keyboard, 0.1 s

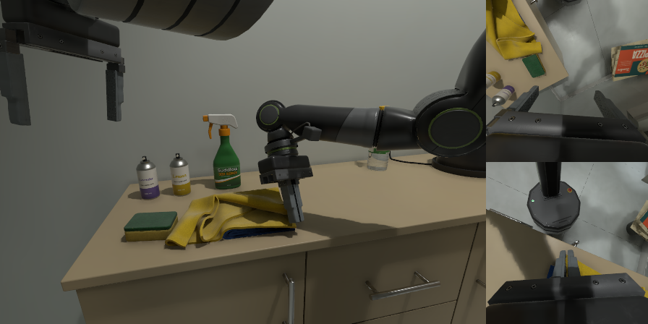R 95 246 427, 14 88 -45, -78 -18 -60, 3. L -226 20 324, -15 99 -4, -37 -9 -92, 110. Camera 286, -1 29 96, 100 4 0

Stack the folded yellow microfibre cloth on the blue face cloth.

R> d2 f2 s3 z2
